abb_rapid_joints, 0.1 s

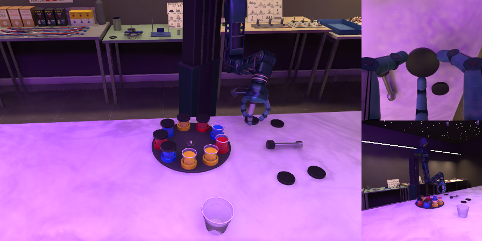R joints 26 2 118 -27 -89 -143, 370 -194 78, 0 -1 -100, -35 94 -1, 56, tips 0 -35 152, 33 19 152, -31 18 153. Torso joints 812. Base. Camera 855 -1058 671, -62 57 -54, 68 73 0
MoveAbsJ [25.6,2.5,117.6,-26.7,-88.8,-142.9], vmax, fine, tool0;
g_MoveTo 56.0;
Set_thumb [0.0,-35.1,152.0];
Set_index [32.6,18.8,152.4];
Set_middle [-31.4,18.1,152.6];
Set_torso [812.5];
Set_base [0.0,0.0,0.0];

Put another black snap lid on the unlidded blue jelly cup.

MoveAbsJ [31.2,5.5,121.0,-26.6,-94.5,-145.9], vmax, fine, tool0;
g_MoveTo 41.0;
Set_thumb [0.0,-33.0,151.5];
Set_index [29.7,17.4,152.4];
Set_middle [-28.6,16.9,152.4];
